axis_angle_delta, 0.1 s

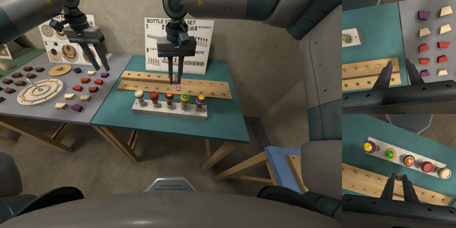R 550 -20 150, 0 0 -100, -5 100 0, 23. L 653 340 152, 0 0 -100, 13 99 0, 42. Base. Camera 130 1 470, 59 0 -80, 0 -100 0

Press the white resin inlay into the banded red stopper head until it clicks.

right position: -2.8 6.3 0.6; rotation: -0.01 0.01 -1.00 6.0; gripper: 0.0
left position: 0.0 0.0 0.0
base: 0.0 0.0 0.0
